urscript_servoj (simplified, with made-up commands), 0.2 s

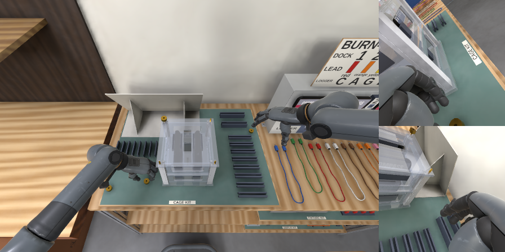R joints 86 99 -116 126 81 -18 5, 498 -297 262, 0 0 -100, 77 64 0, 96, tips 17 -13 122, 29 106 123, 6 106 125, -18 107 121. L joints -3 36 -23 107 63 -68 -61, 413 184 63, 0 0 -100, -16 99 0, 37, tips 17 -20 124, 26 -74 125, 6 -74 124, -15 -74 121. Torso joints 884. Base. Head -1 52. Camera 126 -1 773, 62 -1 -78, -1 -100 0
right: servoj([1.5032, 1.7207, -2.0182, 2.1947, 1.4205, -0.3128, 0.0909])
right: rq_move(0)
right: set_thumb([0.017, -0.013, 0.122])
right: set_index([0.029, 0.106, 0.123])
right: set_middle([0.006, 0.106, 0.125])
right: set_ring([-0.018, 0.107, 0.121])
left: servoj([-0.0552, 0.6241, -0.3970, 1.8628, 1.0960, -1.1859, -1.0568])
left: rq_move(156)
left: set_thumb([0.017, -0.020, 0.124])
left: set_index([0.026, -0.074, 0.125])
left: set_middle([0.006, -0.074, 0.124])
left: set_ring([-0.015, -0.074, 0.121])
set_torso([0.884])
set_base([0.000, 0.000, 0.0000])
set_head([-0.0111, 0.9001])

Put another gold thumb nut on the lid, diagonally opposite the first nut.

left: servoj([-0.0536, 0.6153, -0.4068, 1.8345, 1.0936, -1.1690, -1.0761])
left: set_middle([0.006, -0.073, 0.124])
set_base([0.000, 0.000, 0.0001])
